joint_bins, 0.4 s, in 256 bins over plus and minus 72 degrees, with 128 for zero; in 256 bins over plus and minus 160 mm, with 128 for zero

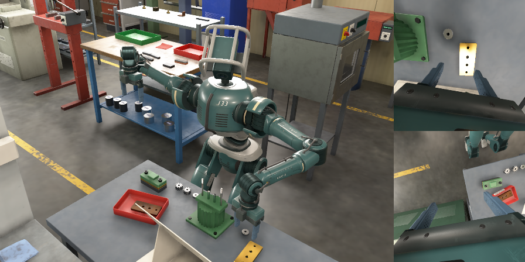R joints 149 71 -109 114 -56 116 -132, 308 -331 1165, 0 0 -100, 0 100 0, 110. L joints 97 72 -102 93 93 -85 13, 449 427 910, -1 -1 -100, 13 99 -1, 72. Torso joints 359. Base. Camera 1287 913 1867, -66 -57 -50, -65 76 0

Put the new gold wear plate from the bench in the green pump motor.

128 128 128 128 128 128 128 255 114 126 125 118 125 144 138 167 128 128 128 128
